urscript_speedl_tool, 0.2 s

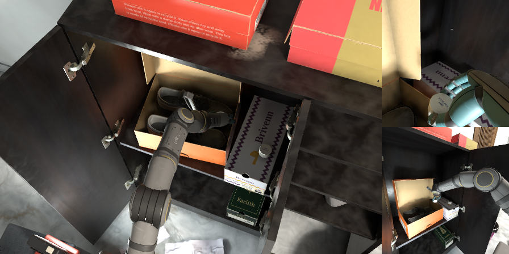R 26 1237 713, 7 85 53, 99 0 -13, 34, tips 13 14 104, 17 61 105, 3 61 105. Camera 1424, -5 88 48, 100 6 0

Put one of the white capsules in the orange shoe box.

speedl(in_tool([0.084, -0.181, 0.084, 0.00, -0.12, 0.00]), a=5)
rq_move(194)
set_thumb([0.001, 0.010, -0.005])
set_index([0.002, -0.009, -0.004])
set_middle([-0.001, -0.006, -0.001])
